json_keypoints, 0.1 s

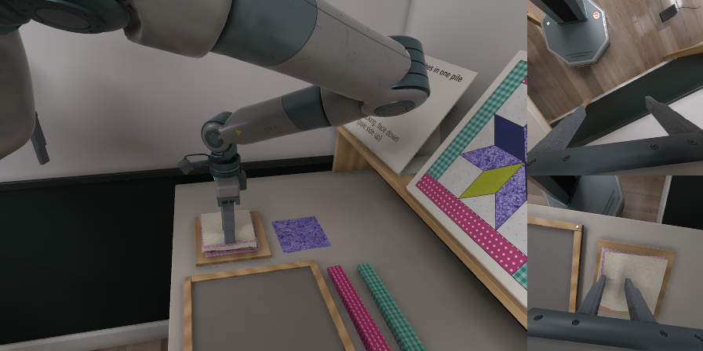R 413 -259 51, -3 -1 -100, 94 34 -3, 40. L 443 277 193, 0 0 -100, 0 100 0, 128. Base. Camera -222 -438 598, 85 13 -51, 15 -99 1
{"right": {"points": [416.4, -257.9, 171.1, 385.0, -269.2, 51.9, 441.8, -248.6, 50.3]}, "left": {"points": [443.0, 276.6, 313.4, 442.8, 350.5, 193.4, 442.8, 202.5, 193.4]}, "base": [0.0, 0.0, 0.000]}

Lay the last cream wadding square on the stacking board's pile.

{"right": {"points": [416.5, -257.9, 172.3, 384.9, -269.5, 53.2, 441.8, -248.8, 51.5]}, "left": {"points": [442.8, 276.7, 313.4, 442.8, 350.7, 193.4, 442.8, 202.7, 193.4]}, "base": [0.0, 0.0, 0.001]}
